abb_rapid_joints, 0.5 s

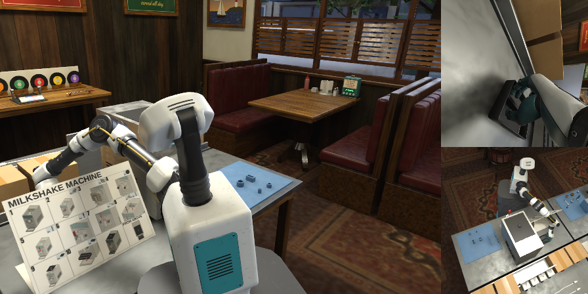R joints -41 127 75 -98 57 -110, 412 -620 18, -45 -22 -87, 48 -88 -3, 34, tips 15 22 125, 24 71 125, 6 71 125, -10 40 66, -21 39 59. Torso joints 217. Base. Camera 202 603 759, -30 -88 -36, -95 31 3
MoveAbsJ [-41.1,127.5,74.7,-97.6,57.0,-109.8], vmax, fine, tool0;
g_MoveTo 33.9;
Set_thumb [14.9,22.5,124.6];
Set_index [23.7,71.4,125.5];
Set_middle [6.1,71.3,125.4];
Set_ring [-9.8,40.1,66.2];
Set_little [-21.4,39.1,59.2];
Set_torso [216.9];
Set_base [0.0,0.0,0.0];

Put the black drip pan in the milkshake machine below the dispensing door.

MoveAbsJ [-41.6,127.3,74.6,-97.9,56.6,-109.4], vmax, fine, tool0;
g_MoveTo 23.1;
Set_thumb [14.9,28.5,124.6];
Set_index [23.7,66.4,125.5];
Set_middle [6.1,66.3,125.3];
Set_ring [-9.8,40.2,66.0];
Set_little [-21.2,39.1,58.5];
